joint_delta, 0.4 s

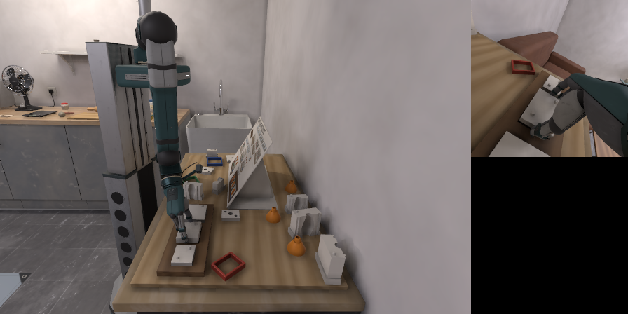R joints 56 86 100 -48 26, 349 -379 50, 29 5 -96, 23 -97 2, 50, tips 15 1 125, 15 88 125, 6 45 63. Torso joints 980. Base. Camera 626 -952 528, -21 91 -36, 97 24 2

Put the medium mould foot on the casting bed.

R498504495500501485t501526499i502475498m500500500 B500500500
